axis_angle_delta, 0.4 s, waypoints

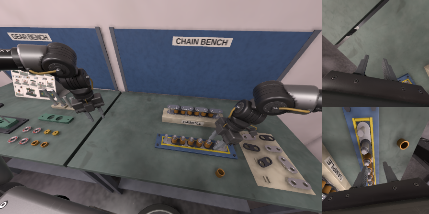R 455 -176 99, -6 27 -96, -97 -24 0, 43. L 430 404 171, 0 0 -100, 68 -73 0, 39. Base. Camera 133 17 563, 74 15 -66, 20 -98 0

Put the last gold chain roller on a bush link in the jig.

right position: -3.9 -1.4 -0.1; rotation: -0.04 0.01 1.00 14.5; gripper: 4.6
left position: 0.0 0.0 0.0; rotation: -0.31 -0.44 0.84 0.7
base: 0.0 0.0 0.0
